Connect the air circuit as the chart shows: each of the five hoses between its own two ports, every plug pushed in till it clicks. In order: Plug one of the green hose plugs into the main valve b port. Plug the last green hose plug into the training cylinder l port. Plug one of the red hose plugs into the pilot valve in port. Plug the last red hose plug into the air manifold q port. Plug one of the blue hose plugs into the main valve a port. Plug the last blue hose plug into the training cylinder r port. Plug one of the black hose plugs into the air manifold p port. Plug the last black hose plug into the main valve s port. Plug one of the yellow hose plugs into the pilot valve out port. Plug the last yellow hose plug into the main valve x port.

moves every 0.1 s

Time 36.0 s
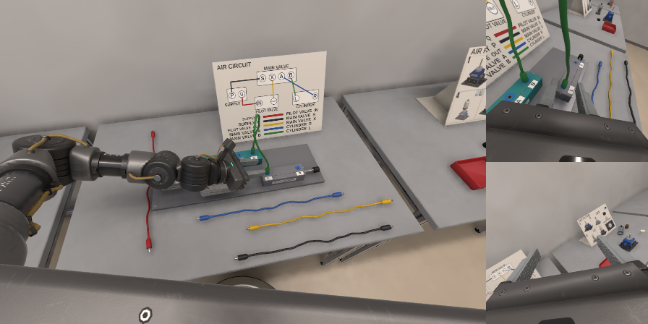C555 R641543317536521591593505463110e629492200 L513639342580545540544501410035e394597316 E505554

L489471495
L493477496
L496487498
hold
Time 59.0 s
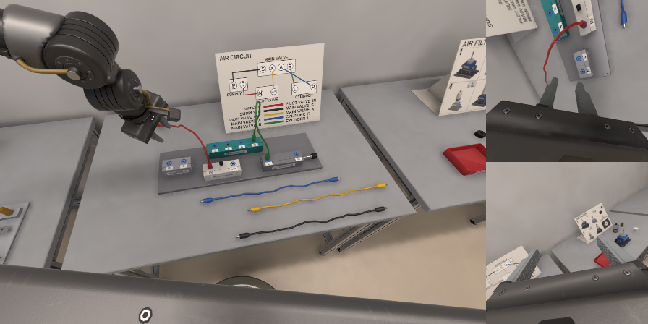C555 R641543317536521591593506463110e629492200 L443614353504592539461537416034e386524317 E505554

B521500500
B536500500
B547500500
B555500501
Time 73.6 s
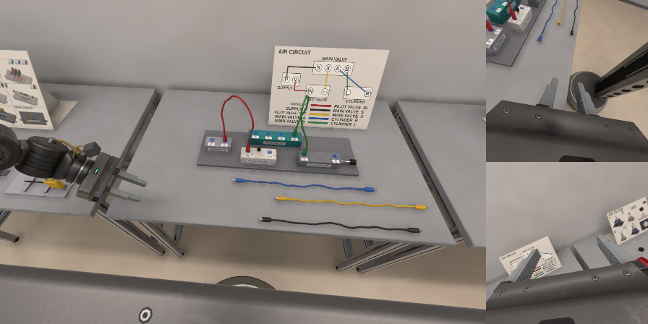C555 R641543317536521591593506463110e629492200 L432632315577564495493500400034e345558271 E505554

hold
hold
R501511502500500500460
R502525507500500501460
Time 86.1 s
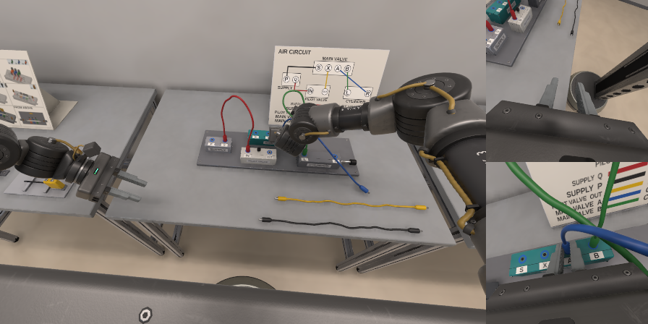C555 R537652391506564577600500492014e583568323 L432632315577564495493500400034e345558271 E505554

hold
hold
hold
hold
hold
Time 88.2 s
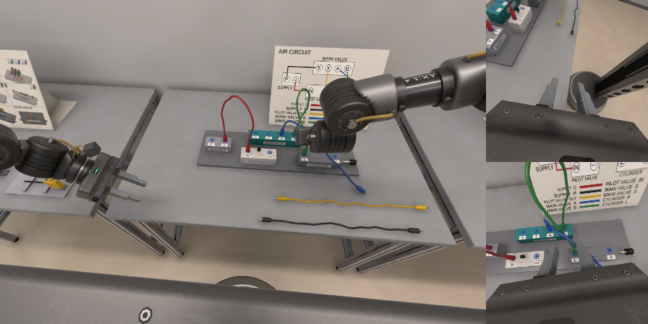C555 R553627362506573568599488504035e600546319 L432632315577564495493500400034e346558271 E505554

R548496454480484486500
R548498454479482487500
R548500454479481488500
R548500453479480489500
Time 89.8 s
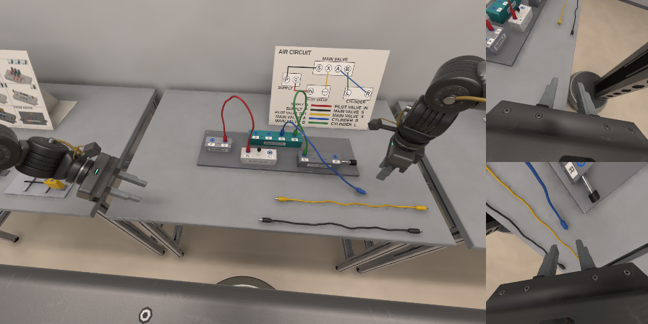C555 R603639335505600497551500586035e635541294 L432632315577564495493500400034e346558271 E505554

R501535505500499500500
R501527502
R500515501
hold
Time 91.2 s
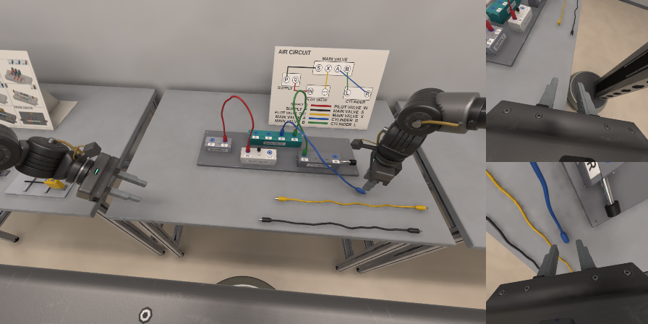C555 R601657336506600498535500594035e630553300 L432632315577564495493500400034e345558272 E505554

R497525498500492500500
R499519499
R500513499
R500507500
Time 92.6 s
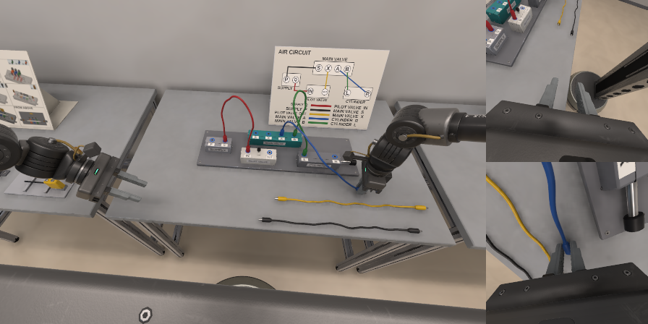C555 R600666335506600498529500596014e629559302 L432632315577564495493500400034e346558272 E505554

R499489500
R498477500
R496463500501500503500
R495456500503500509500
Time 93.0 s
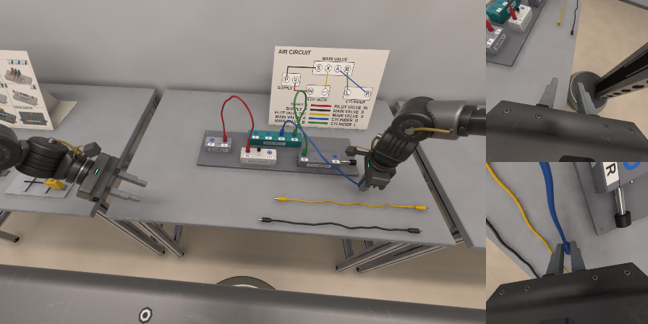C555 R599658335505600499529500596014e631554300 L432632315577564495493500400034e345558271 E505554

R493454500506501519500
R492455501509501529500
R492459501511501532500
R491464502511501531500
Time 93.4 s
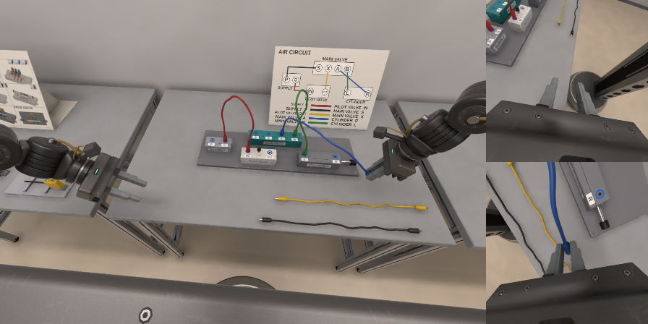C555 R596640336473596510530499595014e646550281 L432632315577564495493500400034e345558272 E505554

R488474506509501527500
R486484511507501524500
R492494520507501523500
R502499528508501526500
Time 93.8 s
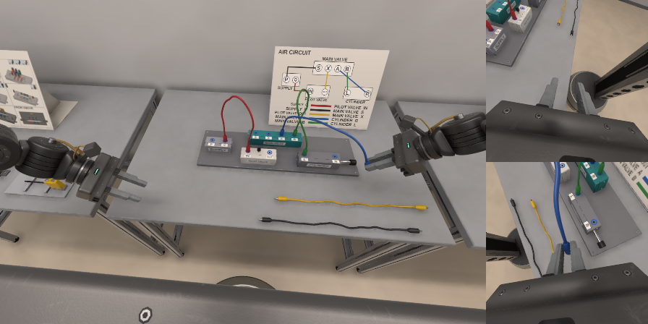C555 R591633340443579520532499595014e652555270 L432632315577564495493500400034e346558272 E505554

R511502534509501528500
R515504535510501528500
R515511532508501521500
R512518527505501513500
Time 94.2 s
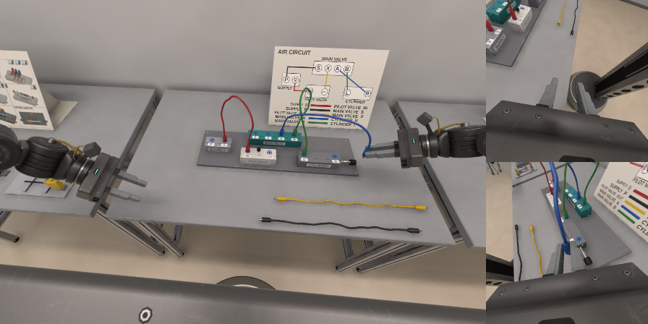C555 R595633352421555527532500595014e649566273 L432632315577564495493500400034e345558272 E505554

R508521519502501506500
R504519511
R502513504
hold
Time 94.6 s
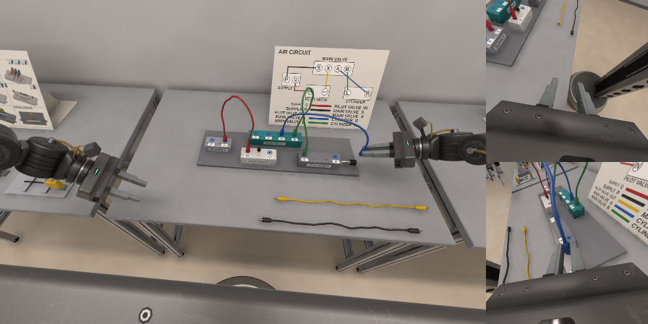C555 R598641358417547529533500594014e646572278 L432632315577564495493500400034e346558271 E505554

hold
hold
hold
R491502503500500501500
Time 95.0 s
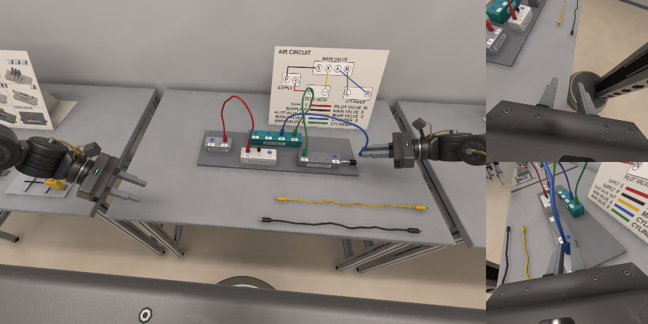C555 R598642358417547529533500594014e646572278 L432632315577564495493500400034e346558272 E505554

R482504506500500502500
R476505508501501502500
R474504509501501502500
R471506510
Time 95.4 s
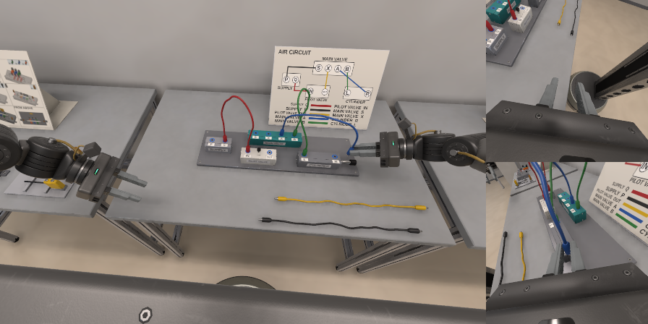C555 R589644362416545530534500594014e643576281 L432632315577564495493500400034e345558272 E505554

R470508510
R479510507
R492509503
R500508501
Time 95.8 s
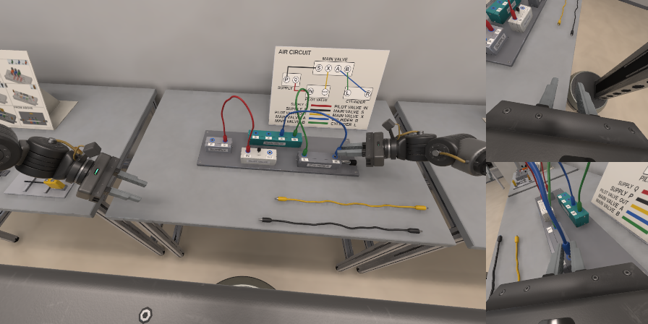C555 R582647364416545530534500594014e640579284 L432632315577564495493500400034e346558271 E505554

R501508499
R500509499
R499510500
R500512500
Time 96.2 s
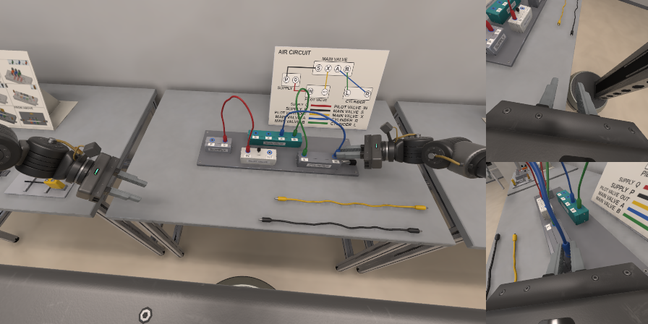C555 R582650364416544530534500594014e639581285 L432632316577564495493500400034e346558272 E505554

R500513500
R500514500
R500516500
R500515500
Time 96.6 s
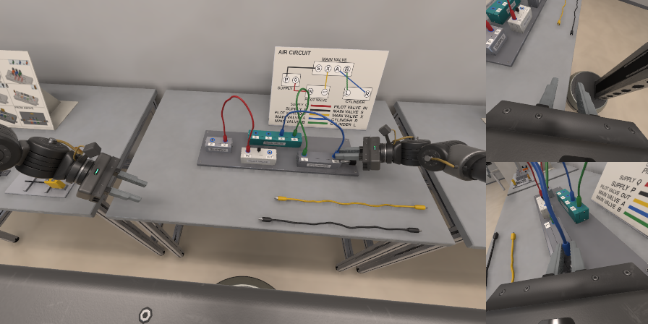C555 R582652365415543531534499594014e638583286 L432632316577564495493500400034e346558272 E505554

hold
R500507500
R500503500
hold
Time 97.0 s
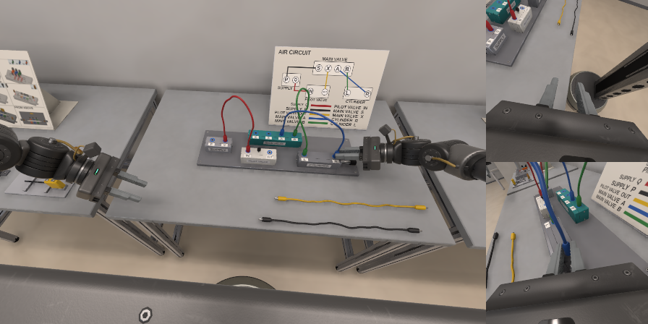C555 R582652364415544530534500594014e638583286 L432632316577564495493500400034e346558272 E505554

R500502499
hold
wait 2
R500500500
R500498500
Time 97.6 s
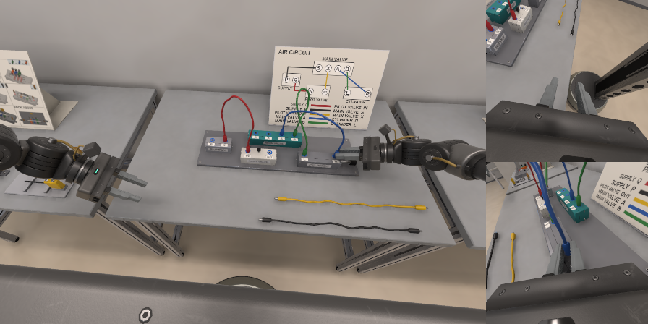C555 R582652364416544531534500594014e638582285 L432632315577564495493500400034e346558272 E505554

hold
hold
hold
R500499500500500500512
R500500500500500500521
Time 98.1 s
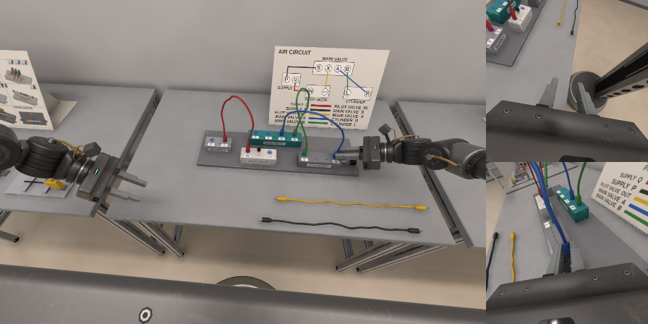C555 R582652364416545530534500594014e638582285 L432632315577564495493500400034e345558271 E505554

hold
hold
hold
R501499499
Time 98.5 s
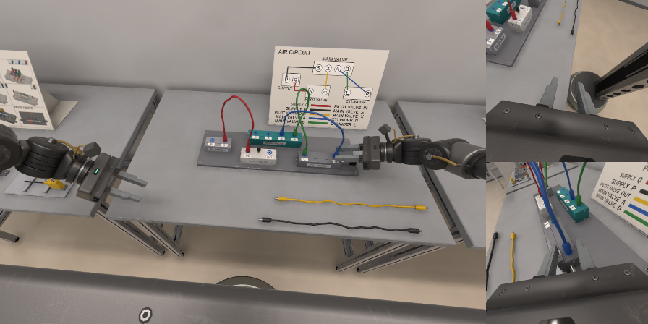C555 R582652364416545530534500594035e638582285 L432632315577564495493500400034e345558272 E505554

R508492497
R516484494
R522472492
R522463491
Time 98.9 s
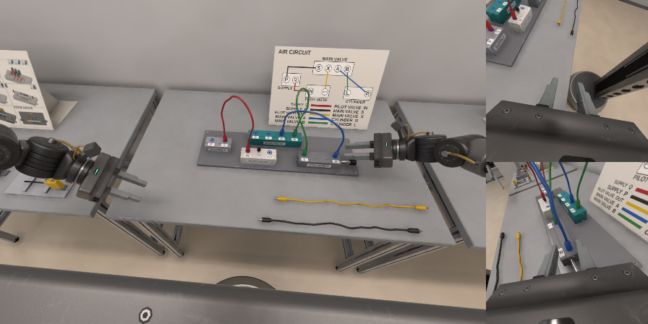C555 R588644362416545530534500594035e642578282 L432632315577564495493500400034e345558271 E505554

R515464492497501501500
R504472493493503502500
R492486494485506503500
R483499494477509504500
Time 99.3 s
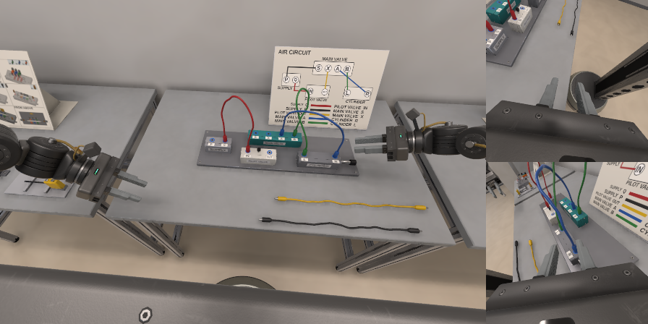C555 R590634360416546530538510592035e646571278 L432632316577564495493500400034e345558272 E505554

R473509492471512505500e497500506
R467512490467514505500e495503508
R463512487465516504500
R463510485464517503500
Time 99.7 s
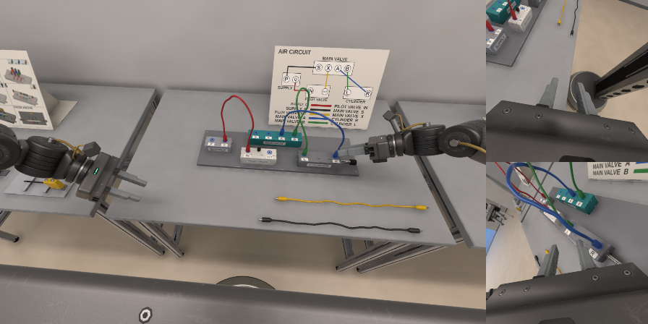C555 R577638356418553523552550570035e645572280 L432632315577564495493500400034e345558271 E505554

R463509482464518503500
R464507480464519502500
R464506478465520501500
R465504477466520500500
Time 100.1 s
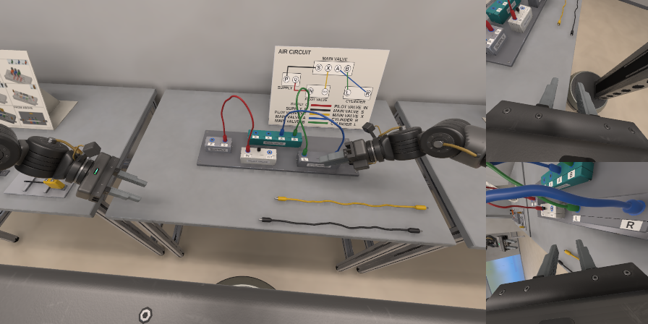C555 R561642347423561515563576516035e643574282 L432632315577564495493500400034e345558271 E505554

R465503475466521500500
R466502473466522499500
R467501472467522498500e492503510
R468501472468523498500e491501512
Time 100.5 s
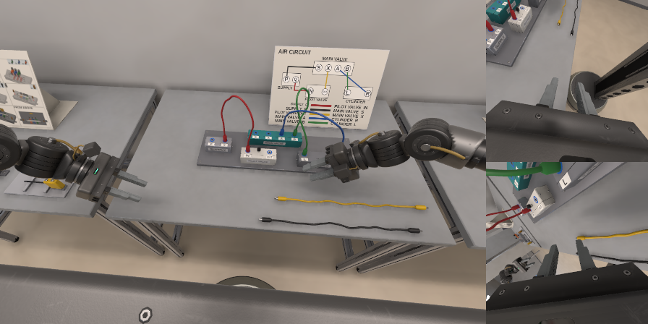C555 R549643337427568509562572469035e640577286 L432632315577564495493500400034e345558271 E505554

R469501471469525498500e490505511
R470502469469526497500e489507511
R471503469470526497500
R472504469471527496500
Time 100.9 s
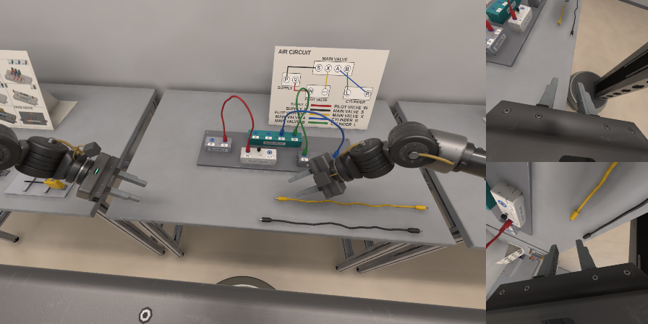C555 R536644324433574504542542420035e636579290 L432632315577564495493500400034e345558272 E505554

R474507469473528496500
R476508471476527497500
R480509476479525498500
R484510480483522498500
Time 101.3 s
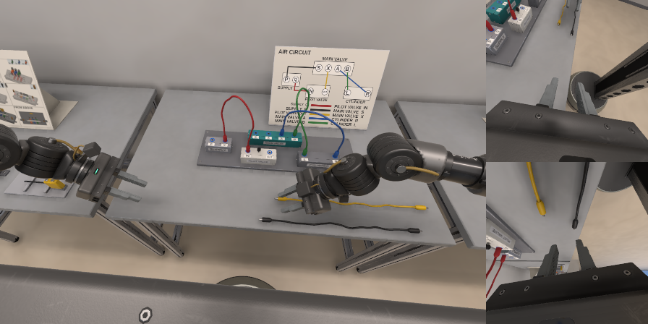C555 R527647313437578503509512401035e630584294 L432632315577564495493500400034e346558272 E505554

R488509485487517499500
R490507488490512500500
R495505493494507500500
hold
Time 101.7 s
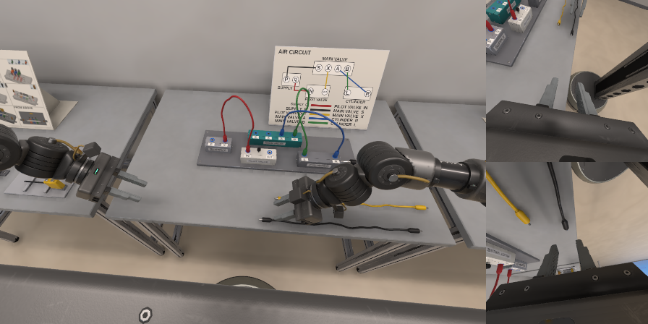C555 R524650309438579503494500400035e627588295 L432632315577564495493500400034e346558271 E505554

R500500500
hold
hold
R496512500
R493524499500501499500e492515500
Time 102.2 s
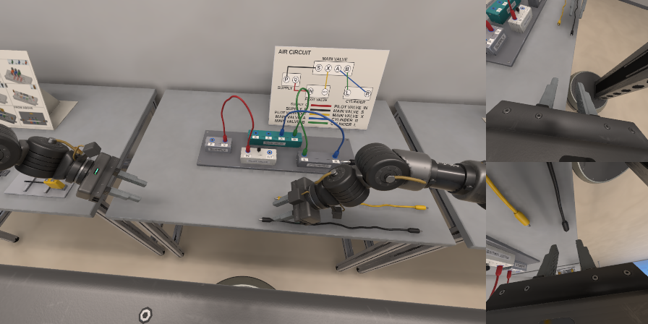C555 R522652309438579503495500400035e626589295 L432632315577564495493500400034e345558272 E505554

R490533499500502499500e489521499
R490533500e489522497
R491528500e490520496
R494520500e493514497
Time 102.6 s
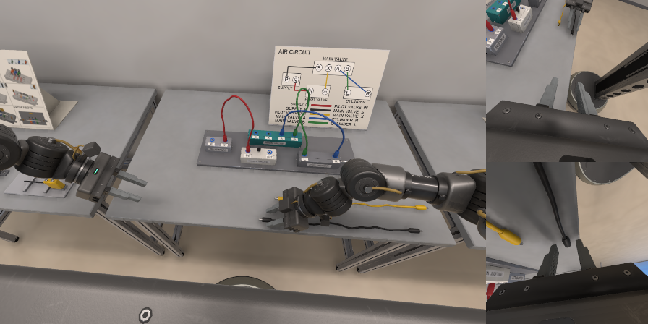C555 R519664309439579504493500400035e622597294 L432632315577564495493500400034e345558271 E505554

R497511500e496507498
Re499502499
hold
R500500499500500500465
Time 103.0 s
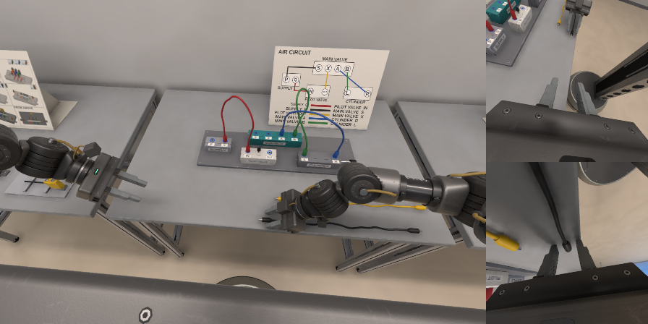C555 R518666309439579505493500400035e621599294 L432632315577564495493500400034e346558272 E505554

hold
hold
hold
hold
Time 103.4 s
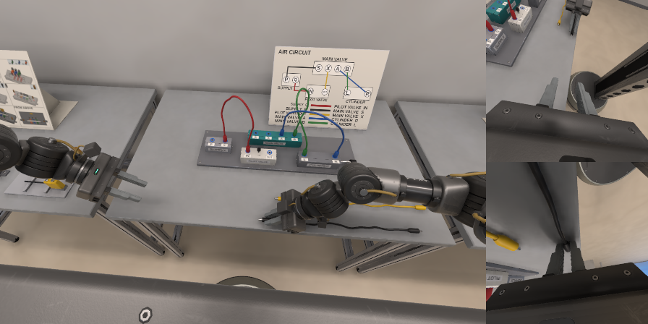C555 R518666309439579505493500400014e621599294 L432632315577564495493500400034e346558272 E505554

hold
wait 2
R499489501
R497476501
R494462502502499500500
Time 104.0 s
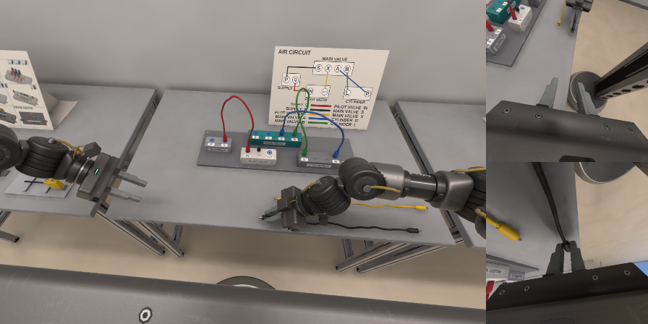C555 R517660309439579505493501400014e621597295 L432632315577564495493500400034e345558272 E505554

R490453503505497499500
R483448505512493496500
R476449507520488494500e468460541
R469457509526483491500
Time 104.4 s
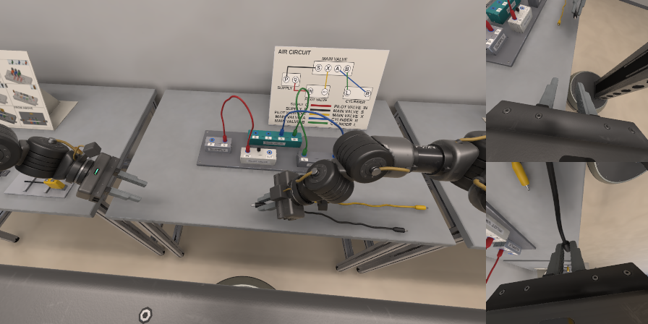C555 R510640311442580514505521402014e614585307 L432632315577564495493500400034e345558272 E505554

R465466510529481489500
R460476511530480487500
R458484513529481486500
R455492514528481484500e410462524
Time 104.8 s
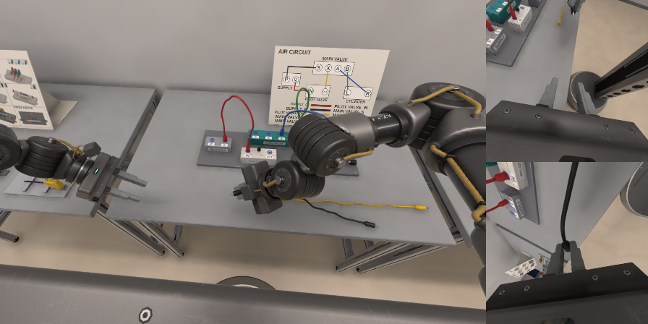C555 R494631316450581532537553423014e587570322 L432632315577564495493500400034e345558271 E505554

R455497515527481482500e407454515
R456500518527481480500e407451505
R458501522526481479500e416461496
R462501528525482478500e428475490
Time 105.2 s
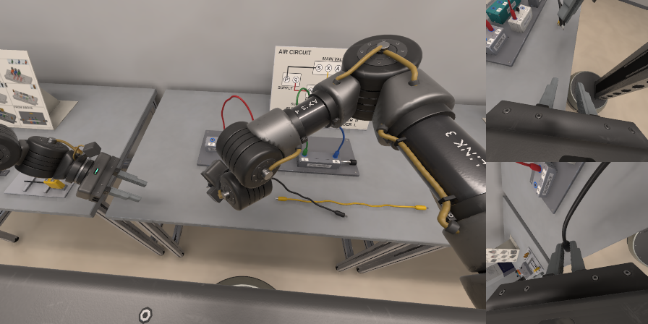C555 R477632324461578549569560459014e552554325 L432632315577564495493500400034e346558272 E505554

R468501534524482476500
R477500540523482475500e458495489
R485501545522483474500e469498490
R496501548520484473500e479499493
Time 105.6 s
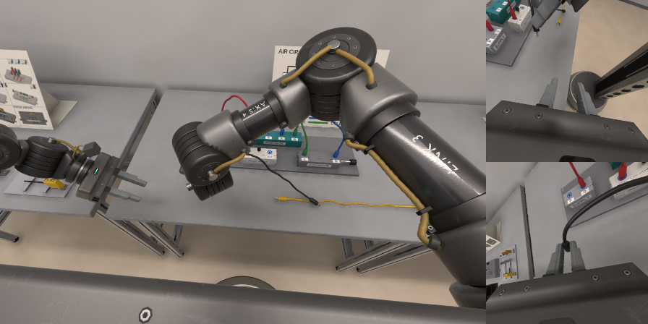C555 R468632338472572563590542491014e533550321 L432632315577564495493500400034e346558271 E505554

R504501551519485472500e490506496
R509504552516487474500e503520502
R511508552512490478500e512528505
R512514547508493485500e520532506
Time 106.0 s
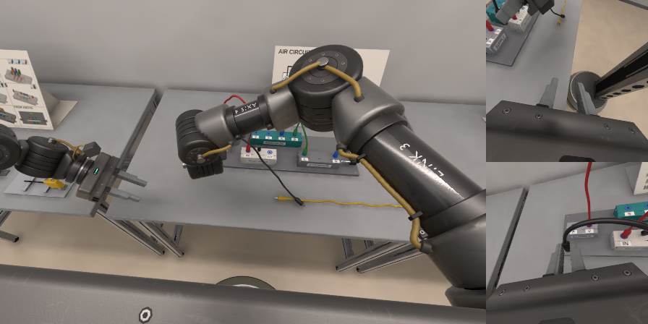C555 R470634360485564575599505516014e532555320 L432632315577564495493500400034e346558271 E505554

R510518539504496492500e522531506
R507520526e519528504
R505519516e514523502
R504513507e510515501
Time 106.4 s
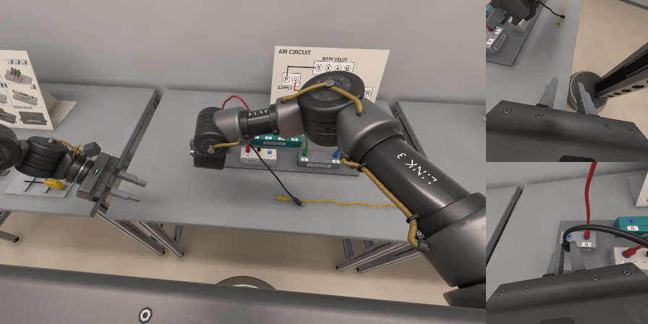C555 R472640370486563577598500518014e538566321 L432632315577564495493500400034e345558271 E505554

R503506502
hold
hold
hold
hold
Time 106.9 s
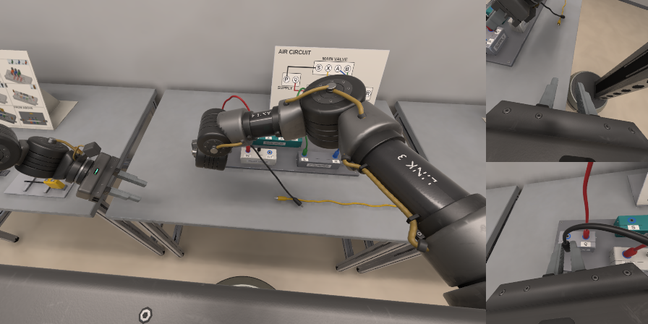C555 R472641370486563577598500518014e539568322 L432632315577564495493500400034e346558271 E505554

hold
hold
hold
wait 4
R500500500
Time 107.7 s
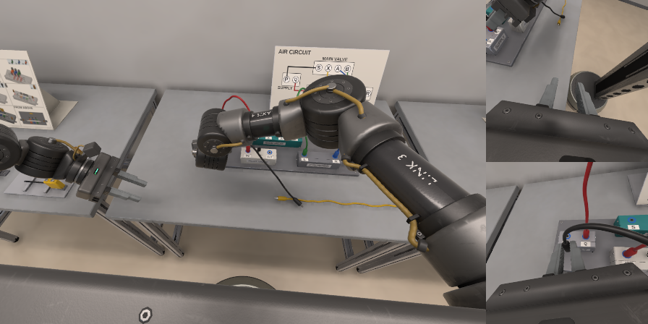C555 R472642370486563576598500518014e539568322 L432632315577564495493500400034e346558271 E505554

hold
hold
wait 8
R498504515
R495508529e494506497
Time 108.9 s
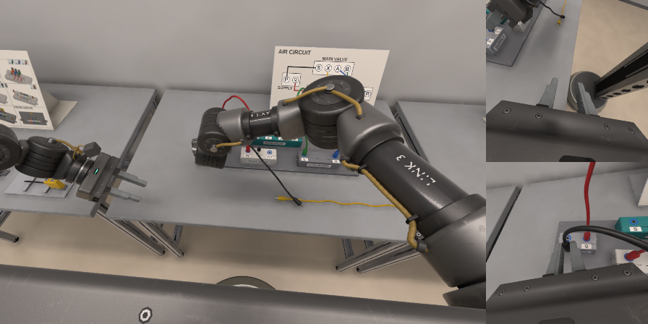C555 R472643374486563577598500518014e539568322 L432632316577564495493500400034e345558272 E505554

R494510534e494512496
R494510529500500500500e494513496
R497509518e495512496
R499509507e498512497
